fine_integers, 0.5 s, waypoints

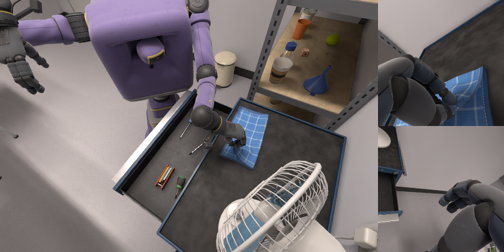R 438 -280 477, 0 0 -100, 100 0 0, 83, tips 17 -11 104, 26 92 107, 7 92 107. L 629 257 170, 6 19 -98, -24 -95 -20, 0, tips 17 -28 105, 26 -39 106, 7 -39 106. Camera 903 47 772, -55 8 -83, 22 97 -6
43800,-28029,47690,22215,22200,29,8260,1671,-1084,10422,2632,9176,10656,718,9176,10656,62852,25705,16980,-29256,3591,-525,0,1703,-2809,10475,2632,-3926,10589,718,-3928,10590

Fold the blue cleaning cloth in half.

43799,-28028,47653,22212,22188,7,8260,1666,-1081,10422,2632,9174,10657,718,9174,10657,62157,23340,13436,-29389,2973,-370,0,2002,-5410,9375,2632,-2326,9489,718,-3128,10090
